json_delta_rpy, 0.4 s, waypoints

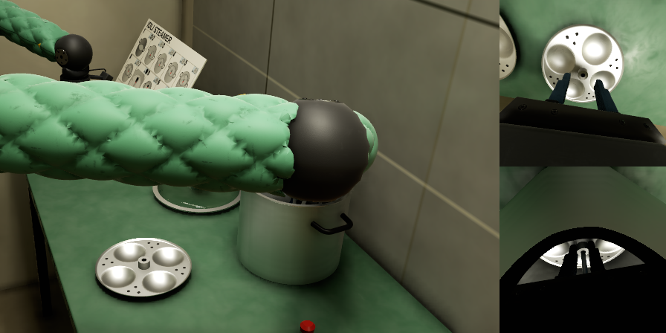R 779 -176 836, -37 -9 -92, 22 -98 0, 21. L 498 399 846, 0 0 -100, 0 -100 0, 46. Base. Camera 190 -975 1485, 46 76 -46, 88 -48 7

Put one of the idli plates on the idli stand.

{"right": {"position": {"x": 0.0, "y": 0.0, "z": -4.0}, "rotation": {"roll": 0.1, "pitch": -0.5, "yaw": 0.0}, "grip": 0.00}, "left": {"position": {"x": 0.4, "y": -0.5, "z": 0.3}, "rotation": {"roll": 0.3, "pitch": -0.1, "yaw": 0.0}}, "base": {"forward": 0.1, "left": 0.0, "turn_left": 0.0}}
